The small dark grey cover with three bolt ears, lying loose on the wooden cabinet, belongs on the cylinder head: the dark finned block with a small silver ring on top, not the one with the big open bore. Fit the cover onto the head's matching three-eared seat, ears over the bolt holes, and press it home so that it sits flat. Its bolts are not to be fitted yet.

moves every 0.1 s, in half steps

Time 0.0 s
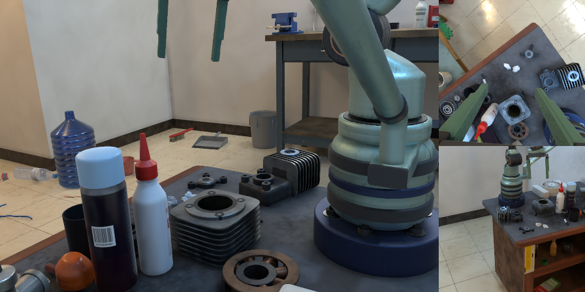C516 R484510417484598510596513524080

hold
R498502510502504504500
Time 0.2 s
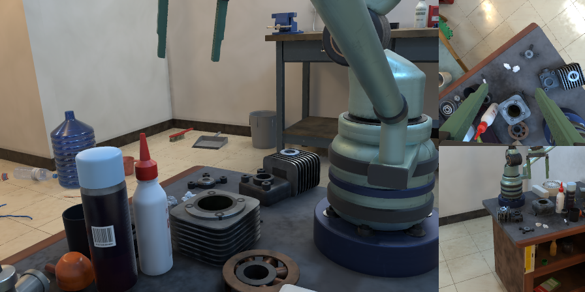C516 R484510417484598510596514524080

R497504526504510509500
R495510540511520522500
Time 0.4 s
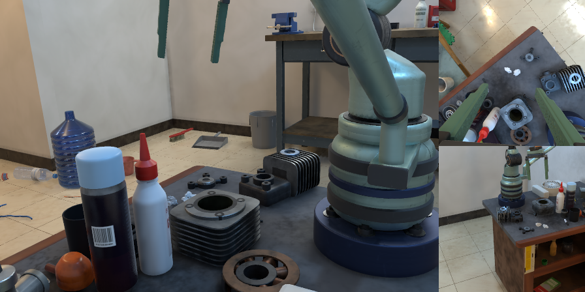C516 R484511421480597513597517519080

R493516548518528536500
R494532556522536545500
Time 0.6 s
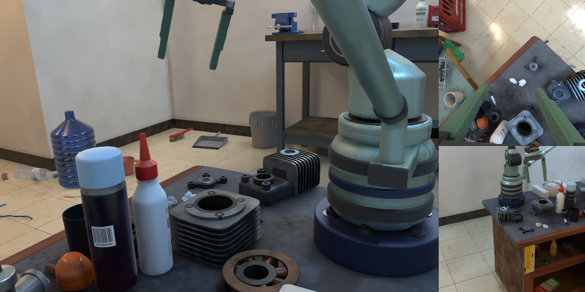C516 R483512424472594520596526513080

R496550564520544548500
R503572561503550534500
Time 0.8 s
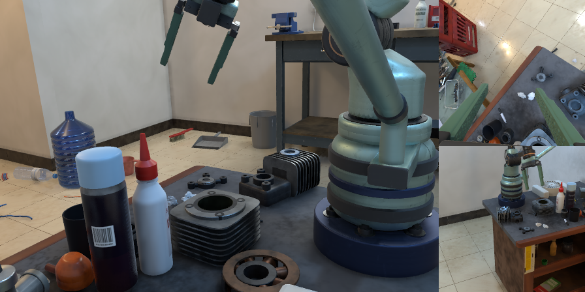C516 R482519432458584534589546497080

R511590550481552512480
R515600535462550487500
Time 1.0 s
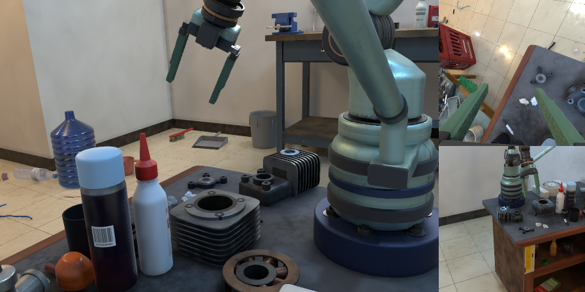C516 R484529437463587533586545476080

R518600522453546472500
R520600513450544467500
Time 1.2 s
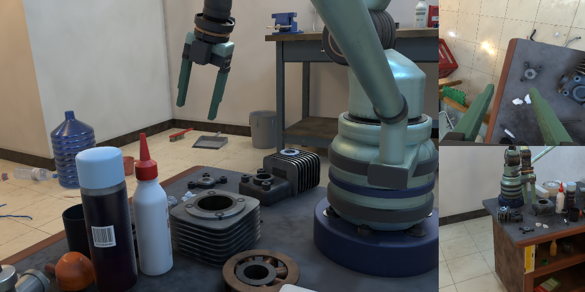C516 R485537438474594524585534460060

R516598505454544465500
R513594503463540471500
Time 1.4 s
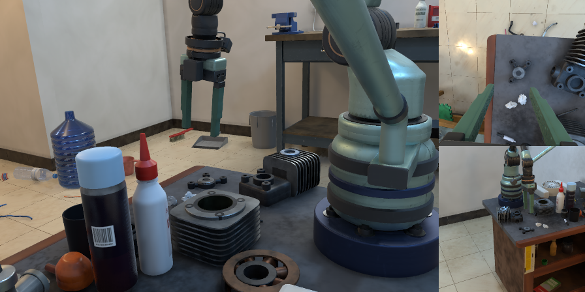C516 R487550439493599507578510439060

R508584503477532480500
R504562500488520490500
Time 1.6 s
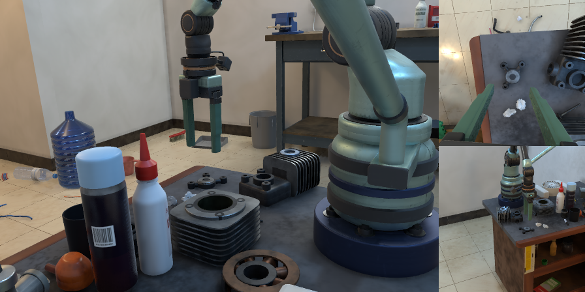C516 R488558439499600501572501431060

R502542499
R500522500
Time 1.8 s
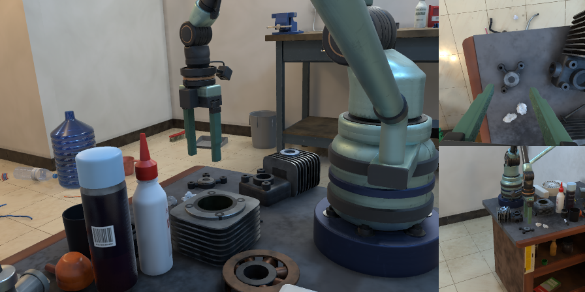C516 R488562439500600500571500429060

hold
hold
R500502500
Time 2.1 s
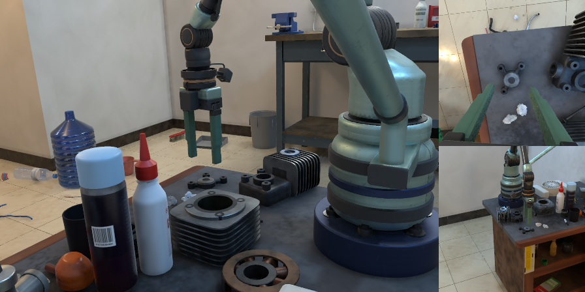C516 R488563439500600500571500429060

R500518500
R500536500
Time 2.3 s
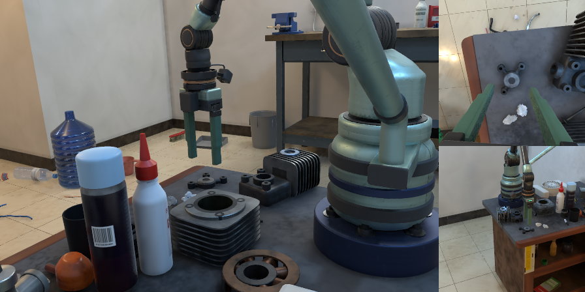C516 R488564439500600500571500429060

R501548502
R501554502
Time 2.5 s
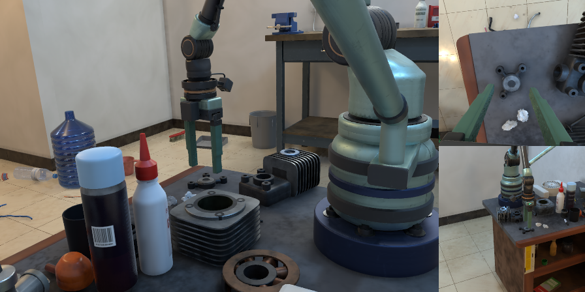C516 R488569439500600500571500429060

R500546500500500500500
R500532500
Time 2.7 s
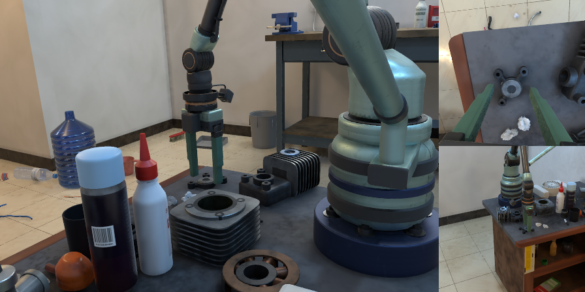C516 R488574439500600500571500429060

R500516500
R500506500
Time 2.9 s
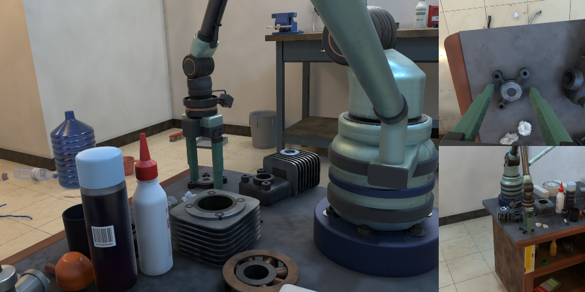C516 R488576439500600500571500429060

hold
R500500500500500500460
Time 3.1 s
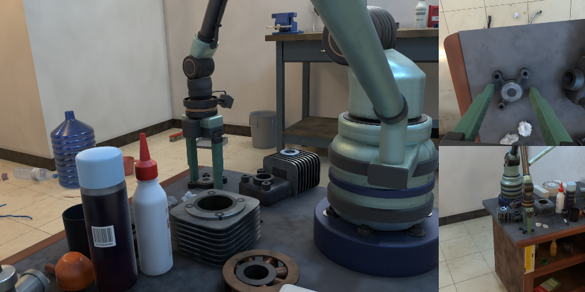C516 R488576439500600500571500429060

R500500500500500500460
R500500500500500500460
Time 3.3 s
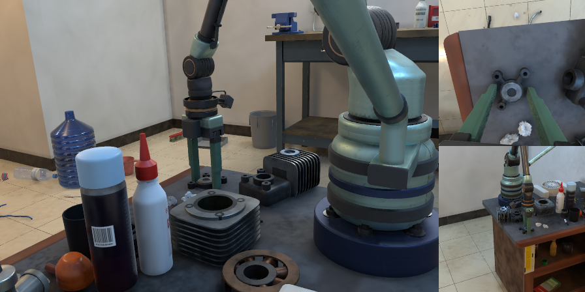C516 R488576439500600500571500429039

R500500500500500500461
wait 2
R500484500500500500504
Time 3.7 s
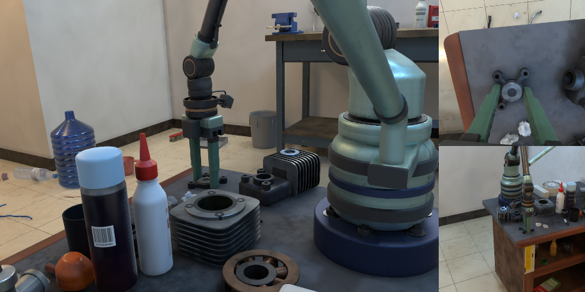C516 R488576439500600500571500429038

R502468499500498500500
R507448496499488498500
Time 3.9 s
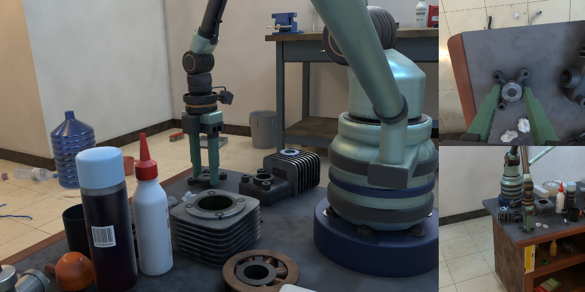C516 R488573439500600500571500430039

R513434491497474499500
R522430487496456497500
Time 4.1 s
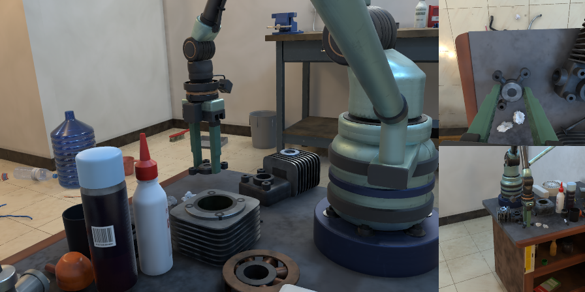C516 R489568438500600500575500434039

R530436483494440496500
R536440478494432496500
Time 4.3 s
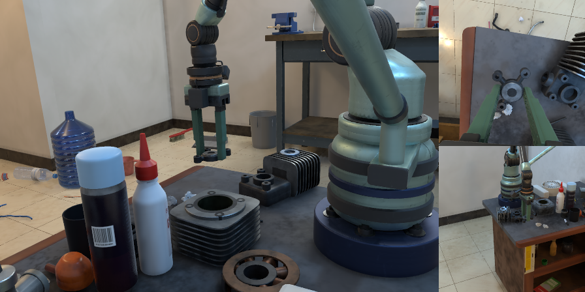C516 R491561437501600499585498448039

R542444472492430497500
R547452468492430497500
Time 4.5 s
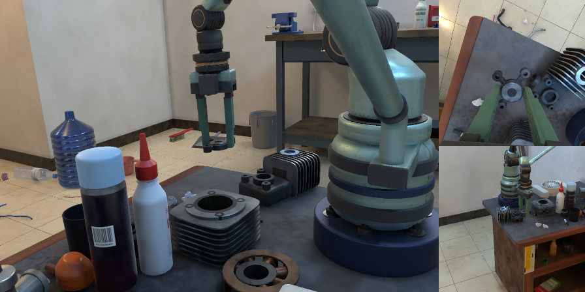C516 R496553434503600497597496477039

R550460466490430498500
R555468462490430498500
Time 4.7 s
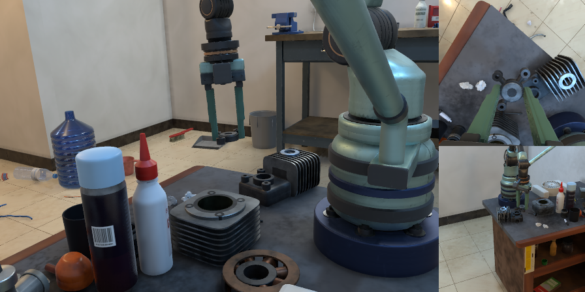C516 R500550431504600495600495497039

R556476459489432501500
R553488458491440500500
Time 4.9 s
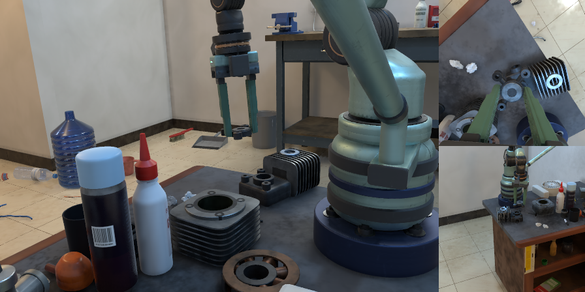C516 R508546426506600493596496528039

R548498461492456502500
R534510470496474500500
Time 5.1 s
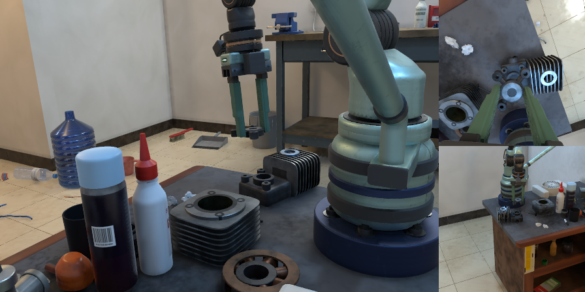C516 R513546422507599491590497544039

R520516481497490499500
R509512491
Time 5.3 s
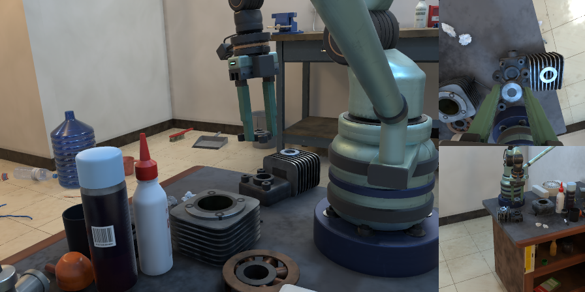C516 R515548419508599491588498548039

R502504499500500500500
hold
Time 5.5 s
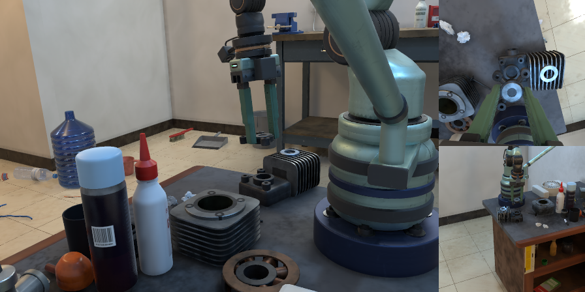C516 R516548419508599490588498548039

hold
R500512500
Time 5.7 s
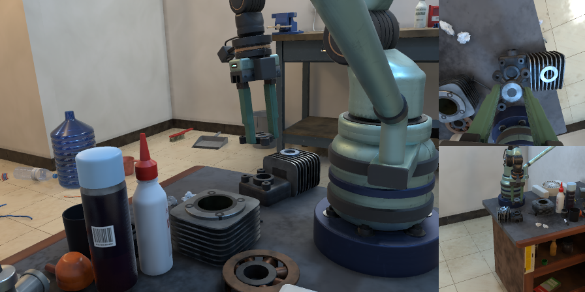C516 R515548419508599491588498548039

R500526500
R502544499
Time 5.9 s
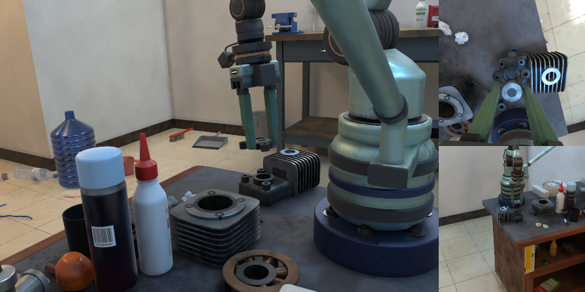C516 R515551419508599490588498548039

R500554500
R501552502
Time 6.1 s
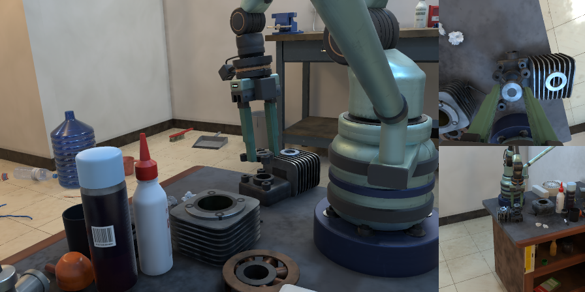C516 R516558419508599490588498548039

R500542500
R500530500
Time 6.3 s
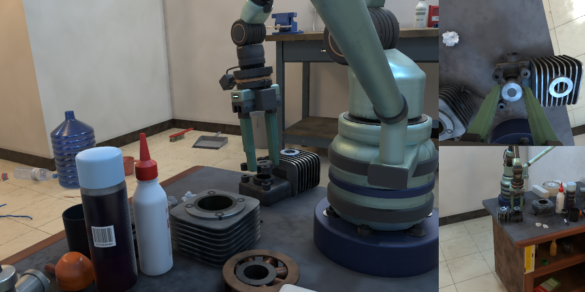C516 R516562419508599490588498548039

R500520500
R500514500
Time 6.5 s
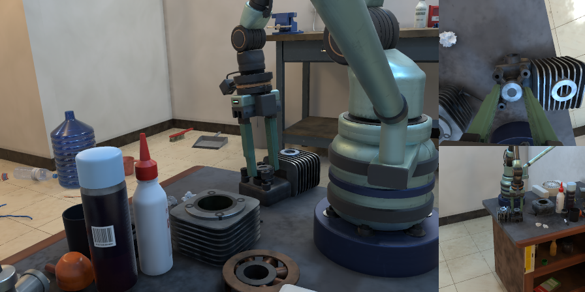C516 R516564419508599490588498548039

R500512500
R500514500
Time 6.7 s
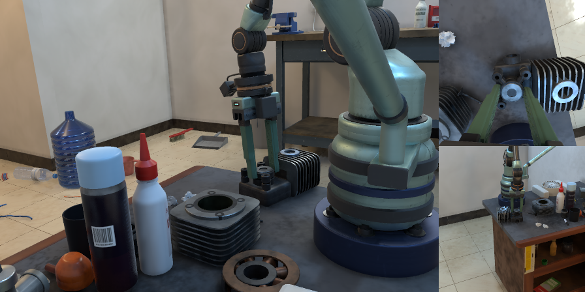C516 R516565419508599491588498548039

R499516498
R498518496
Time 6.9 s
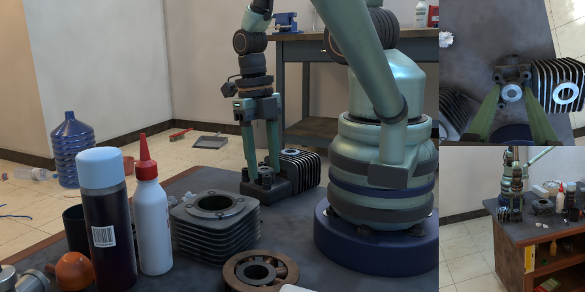C516 R516565420508599490588498548039

R497520495
R496520491
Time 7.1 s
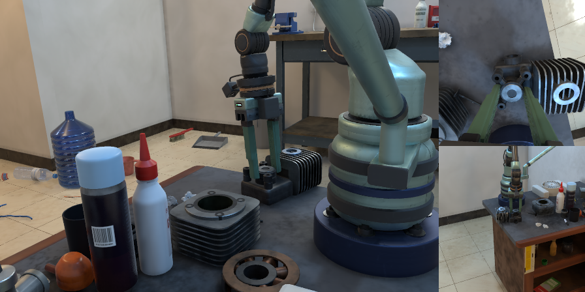C516 R517565421507599491588498548039

hold
R500500500500500500500
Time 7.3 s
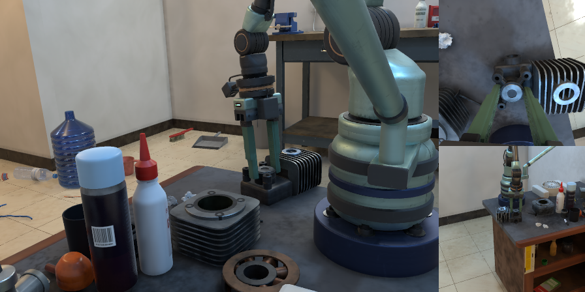C516 R516565420507599491588498548039

hold
hold
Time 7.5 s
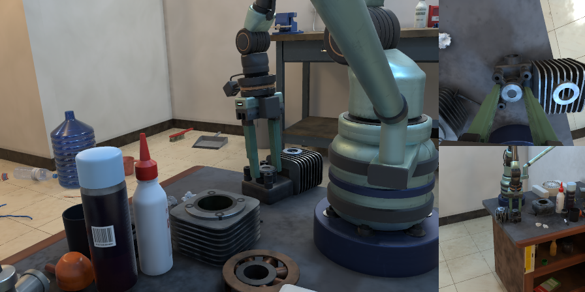C516 R517565421507599491588498548039

hold
hold
R503500501
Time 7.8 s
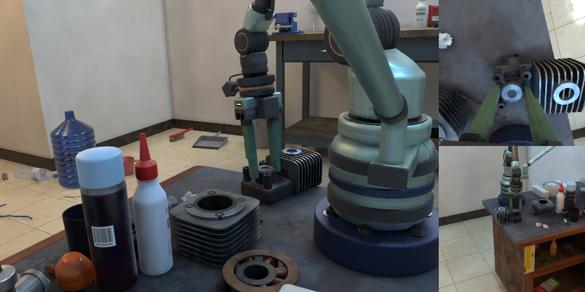C516 R517565421507599491588498548039

hold
R503500501
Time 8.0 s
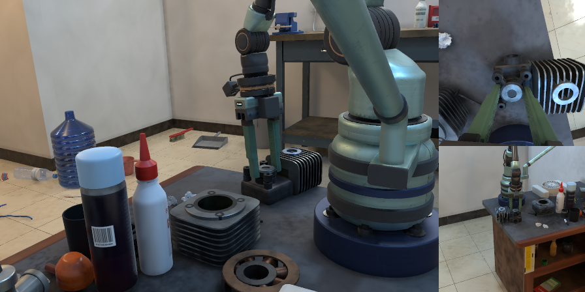C516 R517565421507599491588498548039

R502504499
R499510498
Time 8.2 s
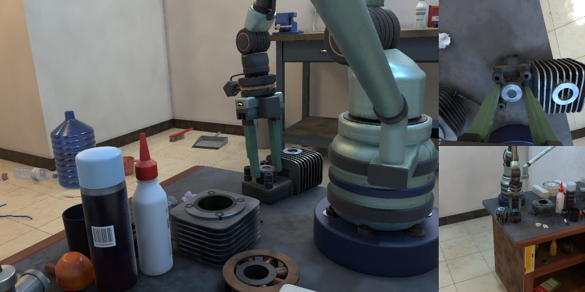C516 R517565421507599491588498548039

R499512498
R498514496500500500500
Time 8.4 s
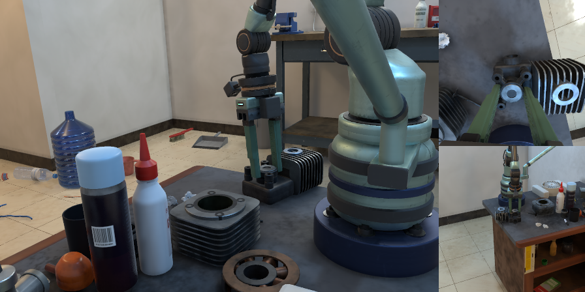C516 R518565421507599490588498548039

hold
hold
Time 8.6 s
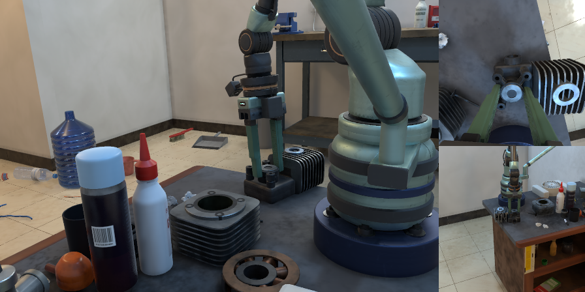C516 R518565422507599491587499549039

hold
R498514496
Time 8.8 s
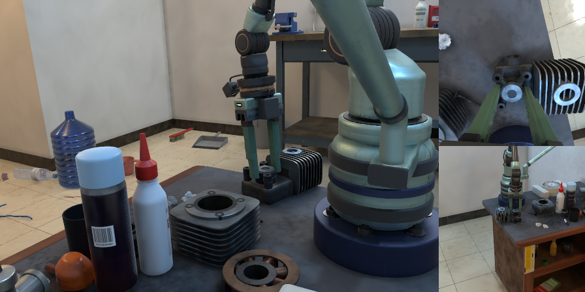C516 R517566421507599491588498548039

hold
hold
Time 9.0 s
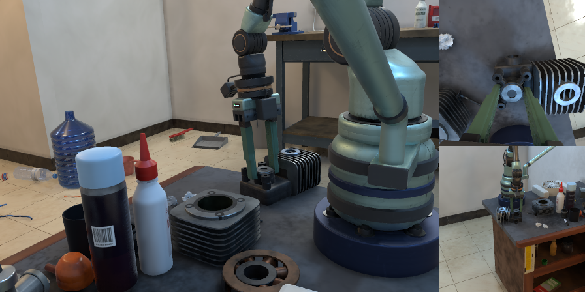C516 R516566420507599491588498548039

hold
hold
